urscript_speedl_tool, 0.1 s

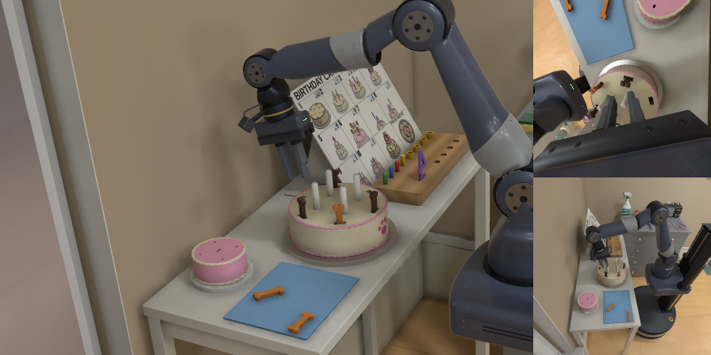R -12 721 1601, 21 97 -16, -82 26 51, 21. Base. Camera 1740, -4 41 91, 99 11 0

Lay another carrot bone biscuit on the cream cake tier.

speedl(in_tool([0.217, -0.029, 0.061, 0.04, -0.42, 0.84]), a=5)
rq_move(205)
set_base([0.000, 0.000, 0.00])
